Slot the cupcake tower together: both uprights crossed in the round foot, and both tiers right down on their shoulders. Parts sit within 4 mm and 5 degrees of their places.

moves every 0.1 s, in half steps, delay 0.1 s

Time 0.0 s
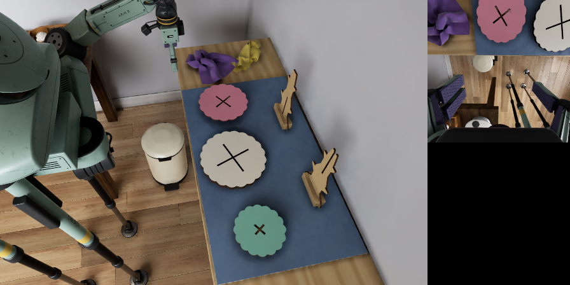C556 R466679463500600500519500402120e385656449

hold
B504500500
B516500500
B531500500
B544500500
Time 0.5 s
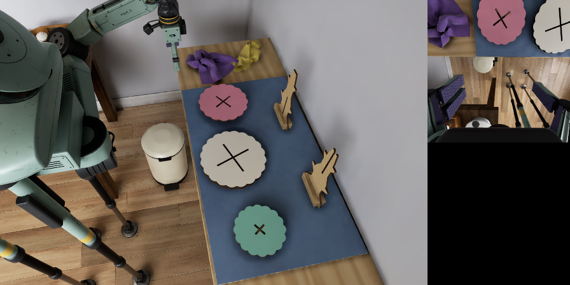C556 R469678464501600500520500402120e387656449

B554500500
B558500500
B558500500
B552500500
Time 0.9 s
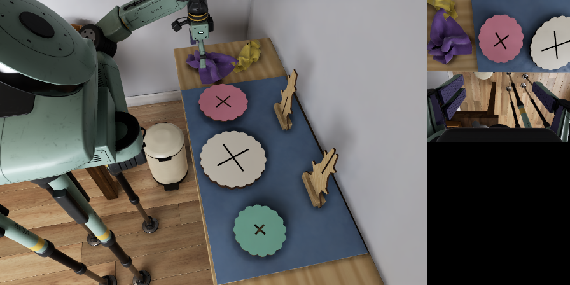C556 R496679469500600500519500402120e415656454

B543500500
B531500500
B515500500
hold
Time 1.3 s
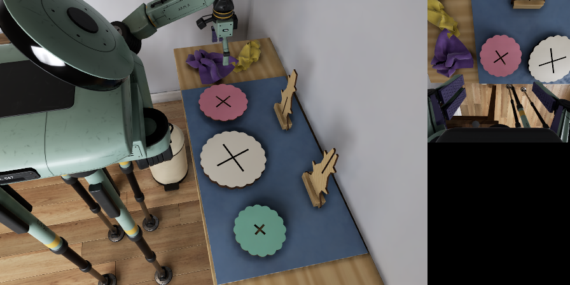C556 R510679472500600500519500402120e429656457

hold
hold
hold
hold
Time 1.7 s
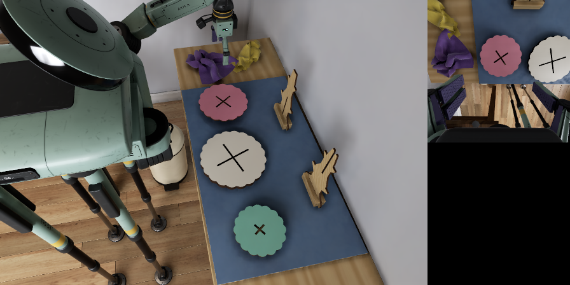C556 R508679472500600500519500402120e428656457

hold
R502500495500498500500
R508498487500494500496
R516494473500490500500e514498504
R522490461500484500491
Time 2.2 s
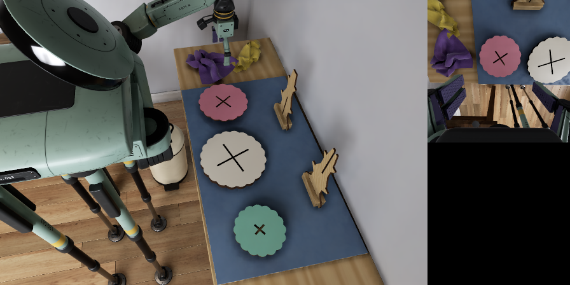C556 R510678470500600500522500403119e429655457

R532490445500478500500e531504511
R537490436500474500494e541504514
R541492433500472500500e546498510
R544492432500470500492e549496509
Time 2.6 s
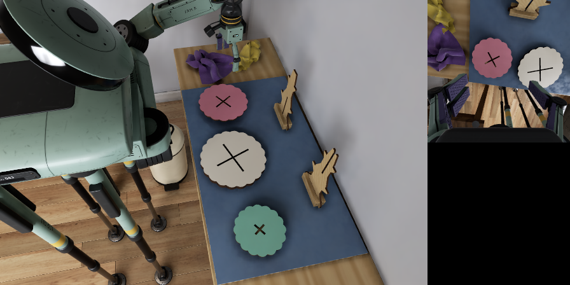C556 R516676460500600500536500407108e435655459

R546492431498470501500e559504512
R546492431497472499493e560498507
R548494429499472498500e563498504
R546494429500470500492e563492498
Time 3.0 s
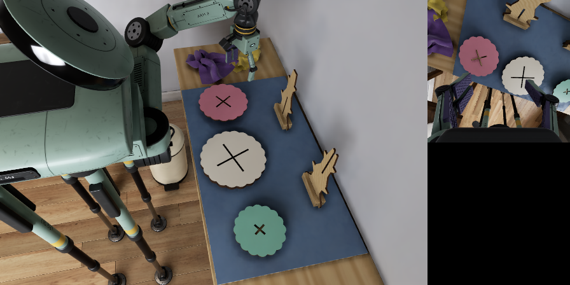C556 R527674443500600500558500418095e450654461

R545494434500470500500e561488494
R546494436500472500492
R548494435497472499500e559480486
R549496433497472499493
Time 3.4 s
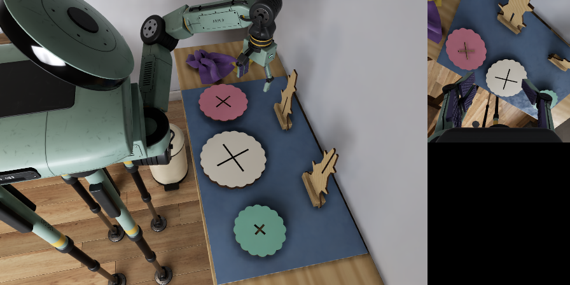C556 R535673430499600501572501431086e460651459

R549498433499472498500
R551500432500470500493
R551500434499470498500
R552500436499472498492e565492474
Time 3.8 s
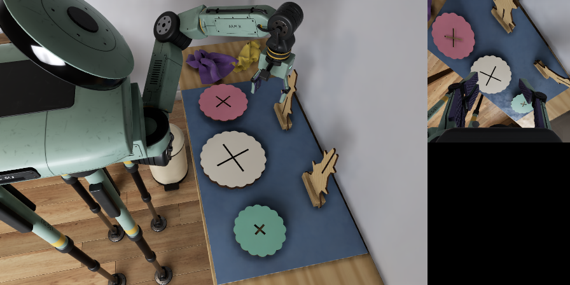C556 R546673416499600500586501448076e472645454

R553500440499472498500e573506477
R555502439499472498492e578512475
R556502436499472498500
R555502439500472500492e567498460
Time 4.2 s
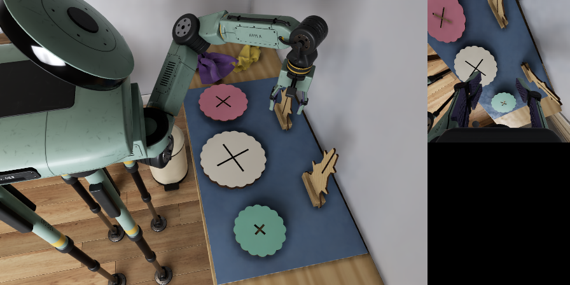C556 R558673402500600500595501468065e487644448

R557500438500472500500
R558502440499472498492e565502455
R560502439499472498500
R560502441499472498493e563506449
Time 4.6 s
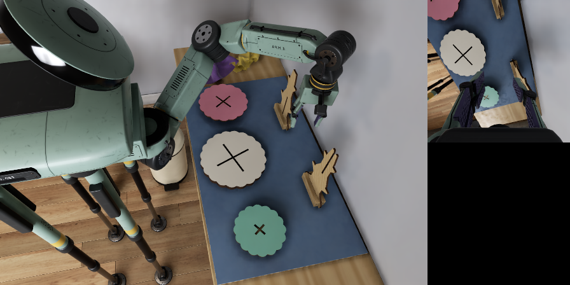C556 R570673389499600500599501489053e502644438

R560504441501472497500
R557508445501474497495
R552508453499478498500
R542506462499482498500
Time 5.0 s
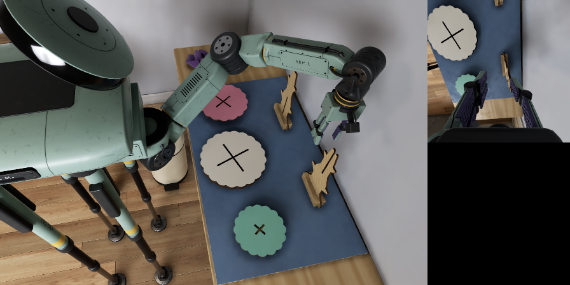C556 R583674376499600501600501509043e515644426

R530504475499488498500
R518502485499494498500
hold
R502502499499498498503
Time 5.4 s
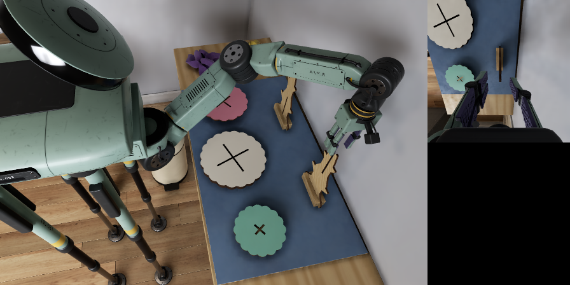C556 R589675370499600500598501519043e520645419

R500500500499500498503
R500500500500500500500
R501500502500500500496
hold
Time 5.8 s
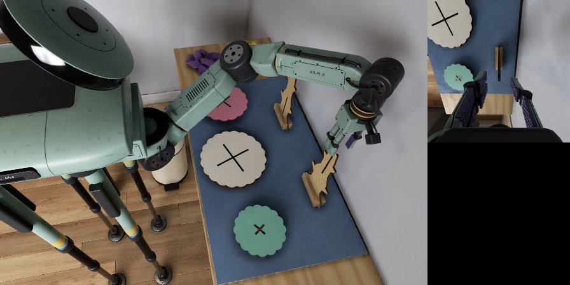C556 R590675370500600500598500520046e520645419

R500500500
hold
hold
R500506500
R500514500500500500494
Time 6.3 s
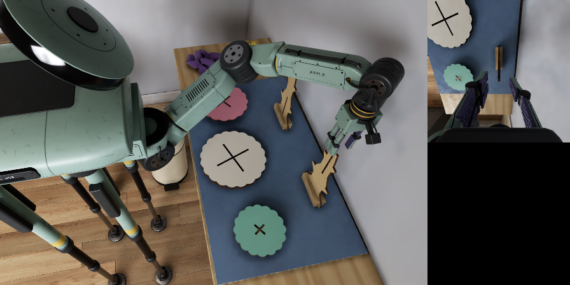C556 R590675370500600500598500520042e520645419

R501526502
R501536502500500500488
R500546500e499514515
R500552500500500500494
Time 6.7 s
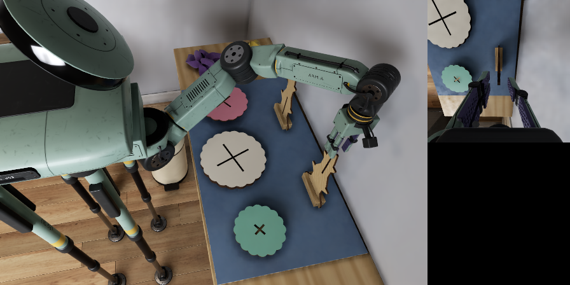C556 R590680370500600500598500520031e521647421

R500548500
R501540502500500500497
R500528500
R498518501
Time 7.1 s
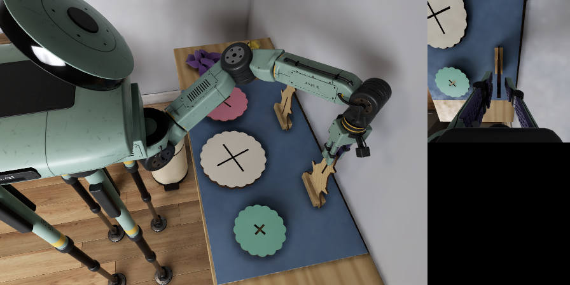C556 R590690370500600500598500520024e521651424

hold
R500502500
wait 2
R500500500500500500488
hold
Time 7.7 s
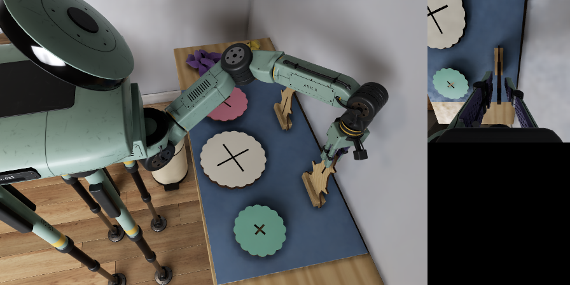C556 R590693370500600500598500519024e521652425

R503500501
hold
hold
hold
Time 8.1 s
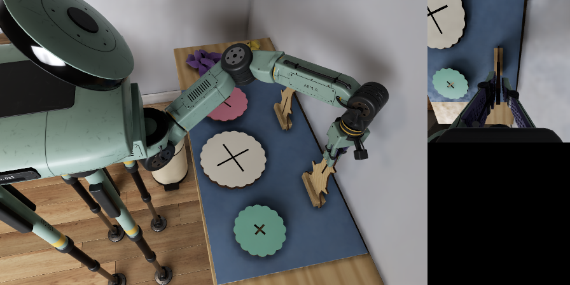C556 R590693371500600500598500520012e521652425

R500500500500500500488
hold
hold
hold
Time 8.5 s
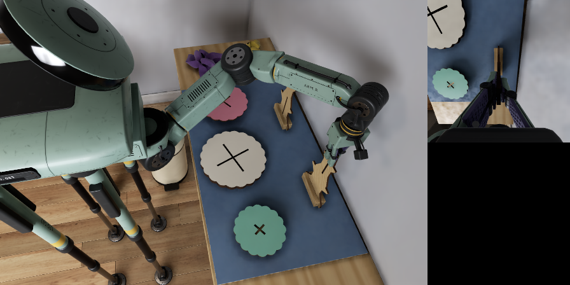C556 R590693371500600500598500520006e521652425

hold
hold
hold
hold
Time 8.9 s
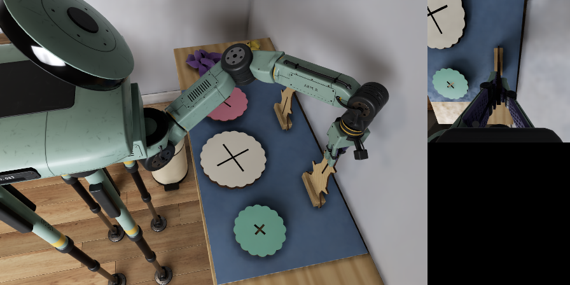C556 R590693371500600500598500520005e521652425

hold
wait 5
R499494498
R499486498
R499472498
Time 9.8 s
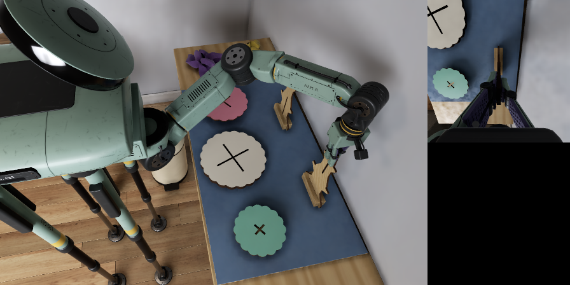C556 R590692370500600500598500520005e521652425

R497460499e495478487
R492448501500504500500
R485442505500508500500
R467454514501512502500
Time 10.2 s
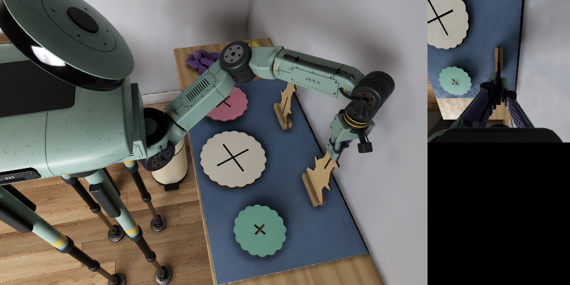C556 R589683370500600500598500518005e520648423

R451470519500516500500
R446484521500522500500e462490538
R448494522501524502500
R450500521501526502500
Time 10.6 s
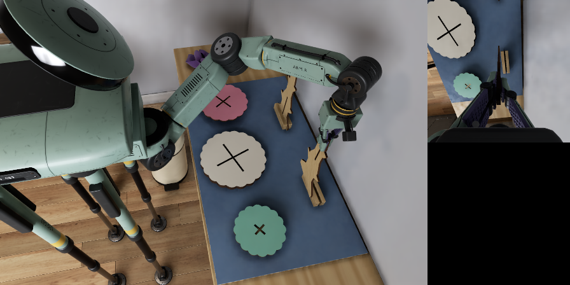C556 R579677374501600500600499504005e514645428

R451500523501526502500
R450498526499526503500
R450498526499526503500
R454500526500524500500
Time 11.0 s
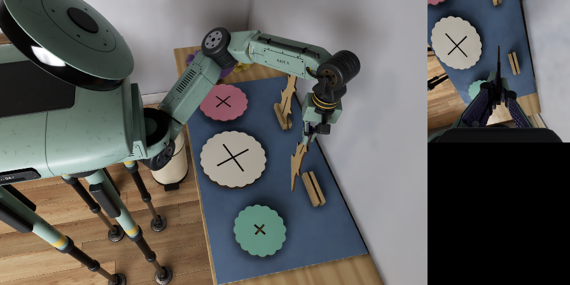C556 R568677379500600500599500485005e507647436

R454500526500524500500e467508532
R456500526501526502500
R455502524501526502500
R457502523501524502500
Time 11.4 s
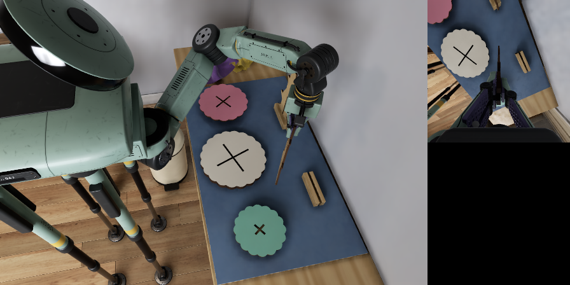C556 R558677385501600500594500466005e500649444

R457502523501524502500
R455500524501526502500
R455500524500526500500e469516527
R453500524500524500500e456504526
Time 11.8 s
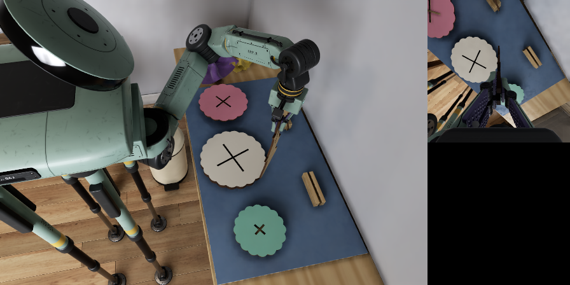C556 R549677390500600501586500449005e495654450

R451500525501524502500e446494523
R451500523499526503500e452500521
R451500523499526503500e452502521
R449502524501526502500e445500519
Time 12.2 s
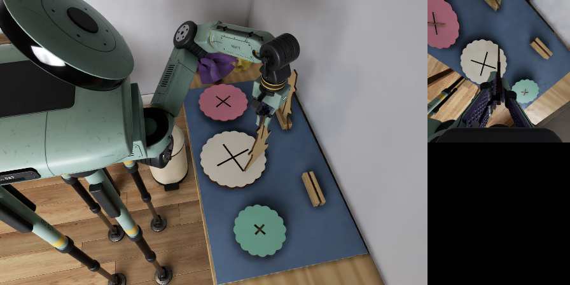C556 R538677395500600500575500434005e484654455

R449500524500524500500e447504518
R448502522500526500500e440500516
R448508520501524502500e441502514
R455514516501520502500e444502511
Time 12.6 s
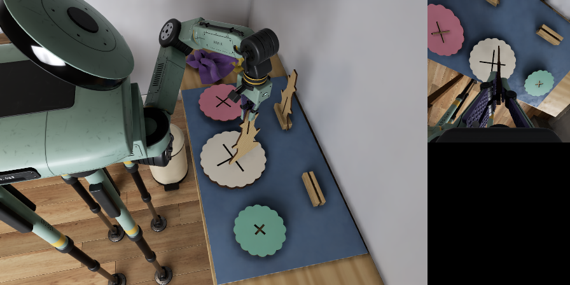C556 R526678400501600500560500420005e469655460

R464518512501516502500e449500507
R477516508501510502500
R487510505500506500500
R494506502500504500500
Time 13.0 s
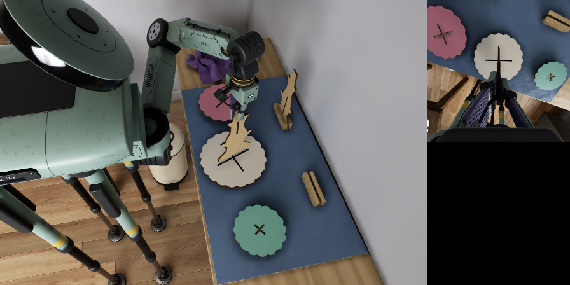C556 R520682402500600500553500415005e462656461

R498502501
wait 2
R500500500
R500504500
R500508500
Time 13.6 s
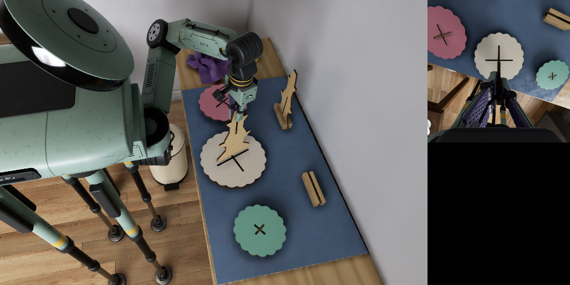C556 R520682402500600500552500414005e462657461

R500510500
R500514500
R502516499
R502514499e496500501
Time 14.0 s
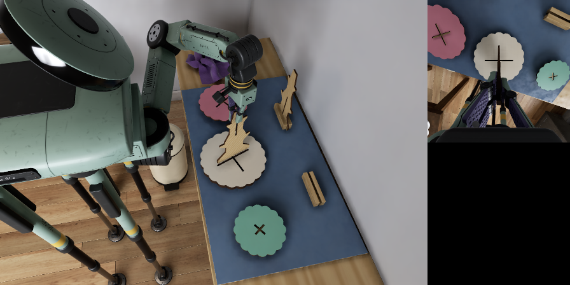C556 R520684402500600500552500414005e462658462

R500510500
R500508500
R500506500
hold
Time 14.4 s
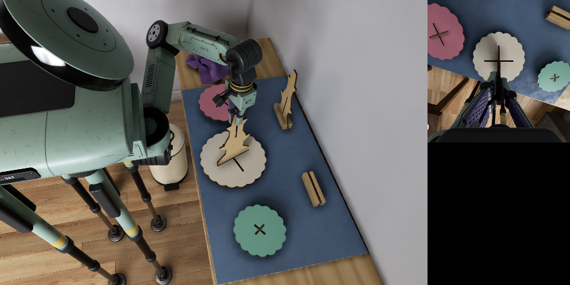C556 R520687402500600500552500414005e461658462

hold
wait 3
R500500500
R500504500
R502506499
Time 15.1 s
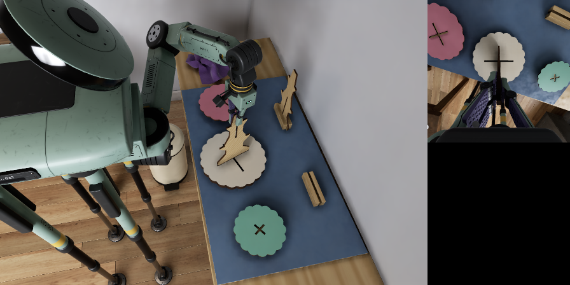C556 R520688402500600500552500414005e461659462

R500506500
R500504500
R500504500
R500504500
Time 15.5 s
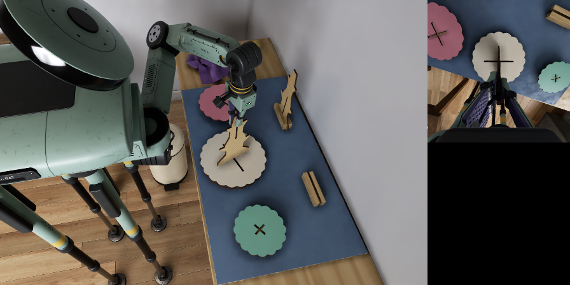C556 R520689402500600500552500414005e461659463

R500504500
R498504501
hold
R500500500
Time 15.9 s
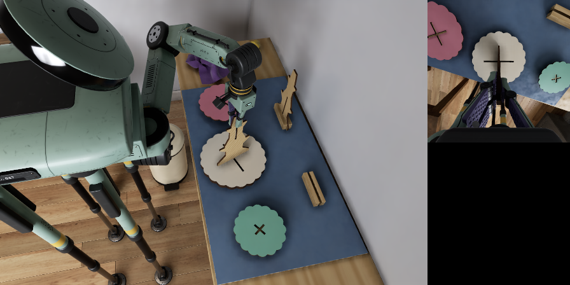C556 R520690402500600500552500414005e461660463

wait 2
R500502500
hold
R500506500
R500508500
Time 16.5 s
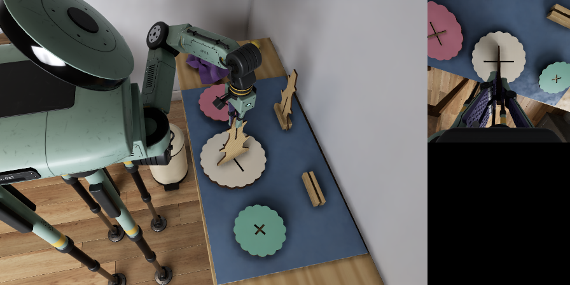C556 R520690402500600500552500414005e461660463

R500508500
R500508500
R500510500
R500514500
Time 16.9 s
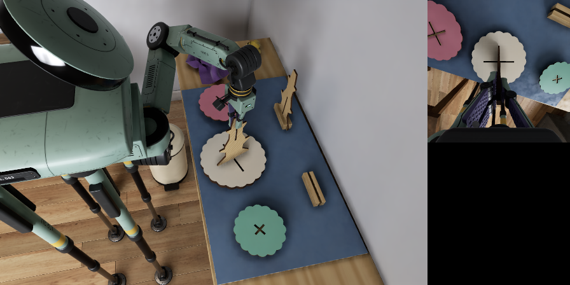C556 R520691402500600500552500414005e461661463

R500516500
R500518500
R500520500
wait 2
R500518500
R500514500
R500510500
R500506500
R500502500
R500498500
R500496500
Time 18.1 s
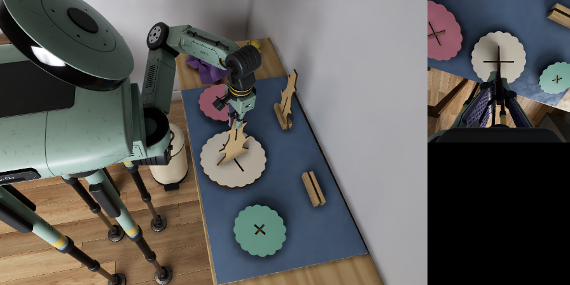C556 R520691402500600500552500414005e461661463

R500494500
hold
hold
hold
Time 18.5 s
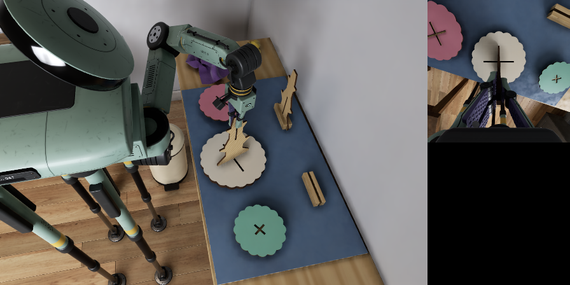C556 R520690402500600500552500414005e461661463

R500502500
R498504501
R498508501
R500510500
R502512499
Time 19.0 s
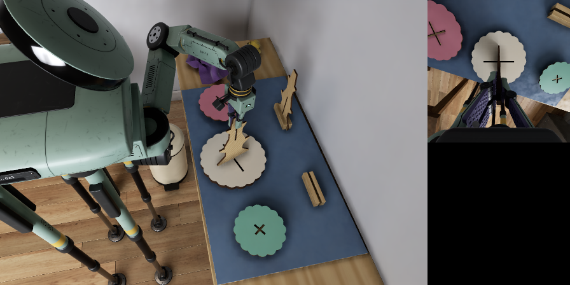C556 R520691402500600500552500414005e461661463

R502518499
R500522500
R500526500
R500528500
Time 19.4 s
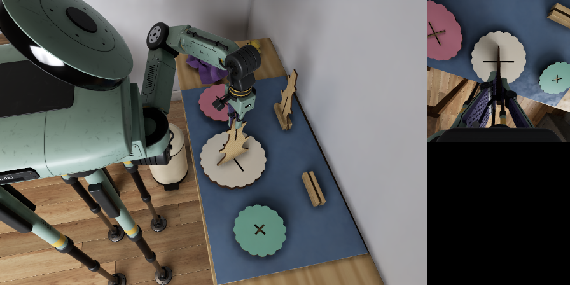C556 R520691402500600500552500414005e461661463

R502530499
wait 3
R500524500
R500516500
R501508502
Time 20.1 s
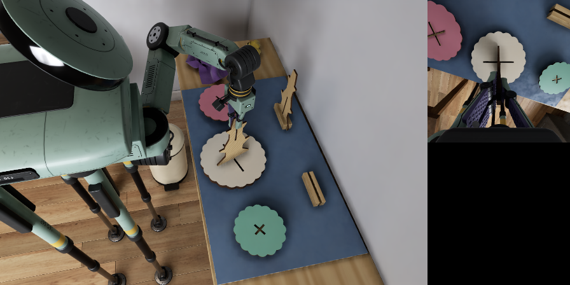C556 R520691402501600500552500414005e461661463

R498502501
R498500501
R500500500499500503514
R500500500499500503504
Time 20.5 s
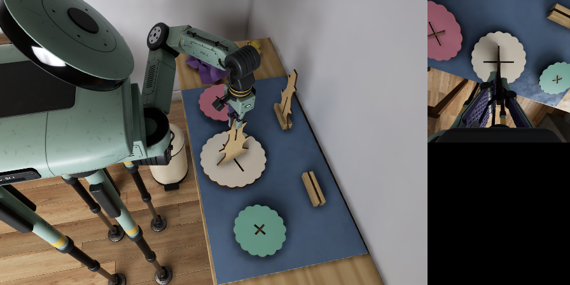C556 R520691402501600501552500414005e461661463

R500500500500500500516
R500500500500500500500
hold
hold
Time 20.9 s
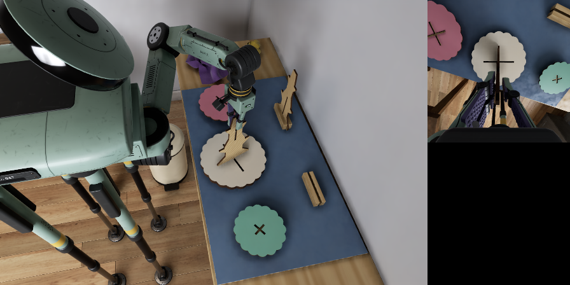C556 R520691402500600500552500414017e461661463

R500502500500500500511
hold
hold
hold
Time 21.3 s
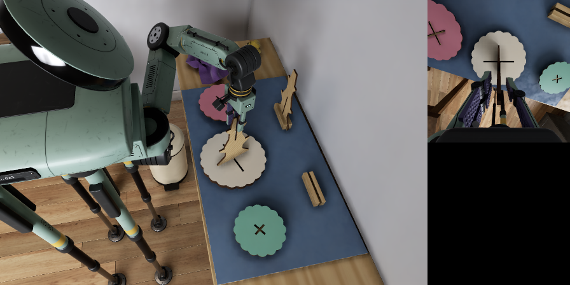C556 R520691402500600500552500414032e461661463

hold
hold
R500494500
R500484500500500500504
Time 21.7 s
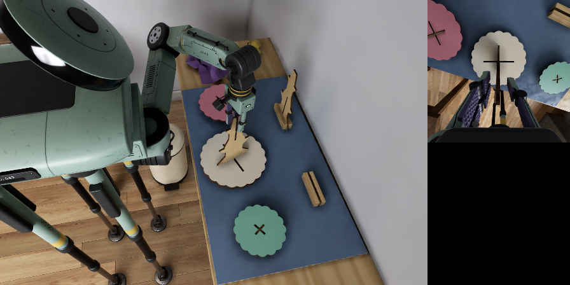C556 R520691402500600500552500414033e461661463

R500470500
R501456502e501472489
R502440499
R500434500500502500500
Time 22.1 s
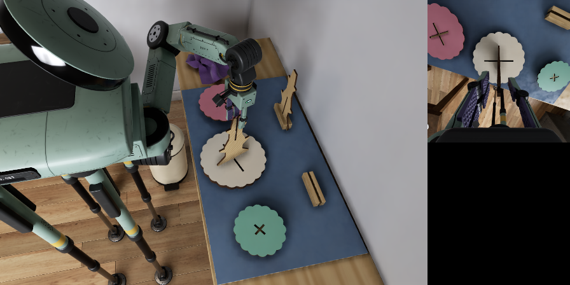C556 R520685402500600500552500414037e461658462

R501448502499510498500
R503470508501520496500
R506486519501526496503e494504502
R510492530502528495500e477500501
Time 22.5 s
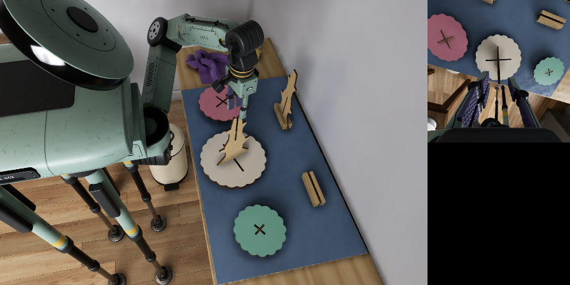C556 R520674403502600500543499410037e463655461

R512494540502530493500e469502502
R514496546500530494495e468504505
R516496554500530494500e463500502
R517496557502530493500e459494497
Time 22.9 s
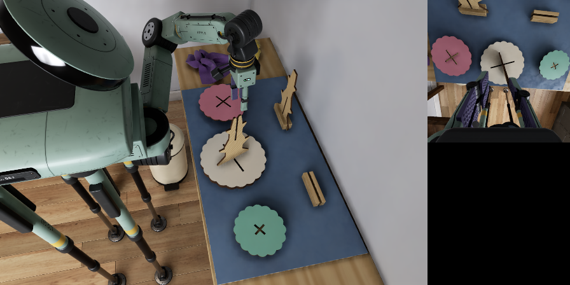C556 R523673411506600500525498403039e458655461

R521496562502528493500e468498498
R525496566502528493500e475502500
R525500566502530493500e479506501
R523500566502530493500e481504500
